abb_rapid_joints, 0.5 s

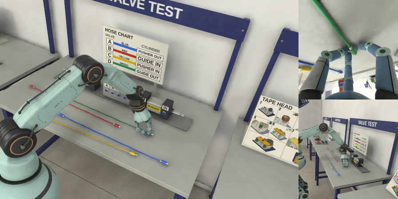R joints 20 49 81 -32 42 62, 532 -306 18, -3 -41 -91, 53 -78 33, 19, tips 0 -9 147, 31 17 146, -7 4 147. Torso joints 291. Base. Camera -435 -690 1032, 74 30 -60, 45 -89 11
MoveAbsJ [20.0,48.7,81.0,-32.3,41.7,62.5], vmax, fine, tool0;
g_MoveTo 19.1;
Set_thumb [0.0,-9.1,146.9];
Set_index [31.2,17.0,146.4];
Set_middle [-6.9,4.1,146.7];
Set_torso [290.9];
Set_base [0.0,0.0,0.0];

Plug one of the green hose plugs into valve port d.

MoveAbsJ [20.0,48.9,80.9,-32.3,41.7,62.5], vmax, fine, tool0;
g_MoveTo 12.3;
Set_thumb [0.0,-11.7,147.9];
Set_index [19.3,11.3,147.6];
Set_middle [-6.4,4.5,146.3];
Set_base [-0.2,0.1,0.0];
